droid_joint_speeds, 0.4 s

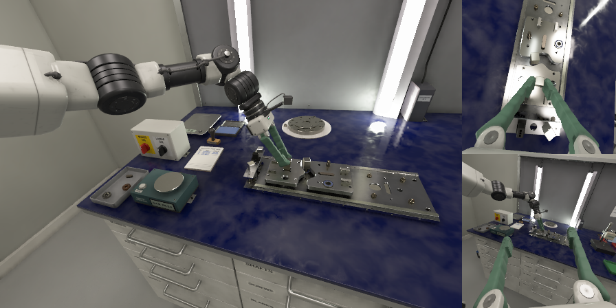R joints 20 50 0 141 -36 1 -136, 446 -148 308, 48 87 -7, 84 -44 31, 124. L joints 92 25 -40 32 -74 -18 -145, 782 325 70, 30 -40 -86, -70 -71 8, 18. Torso joints 489. Camera 460 -107 463, 28 78 -56, 91 -41 -12

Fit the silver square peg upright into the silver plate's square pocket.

[0.00, 0.00, 0.00, 0.00, 0.00, 0.00, 0.00, 0.00, -0.01, 0.00, 0.00, 0.00, 0.01, 0.00, -0.01, 1.00, 0.000]
